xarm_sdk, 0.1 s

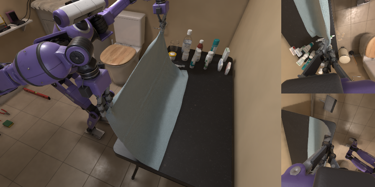R 533 -421 338, 18 0 -98, -98 0 -18, 0. L 532 363 338, 17 0 -98, -98 0 -17, 0. Camera 811 -735 833, -26 64 -72, 93 38 0
right.set_servo_cartesian([533.4, -421.1, 338.2, -169.9, 0.0, -90.2])
right.set_gripper_position(0)
left.set_servo_cartesian([532.5, 362.7, 337.8, -170.0, 0.0, -90.0])
left.set_gripper_position(0)

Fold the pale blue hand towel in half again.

right.set_servo_cartesian([495.4, -420.4, 317.2, -173.3, 0.2, -90.2])
right.set_gripper_position(9)
left.set_servo_cartesian([493.5, 363.1, 316.8, -173.4, 0.3, -90.0])
left.set_gripper_position(16)
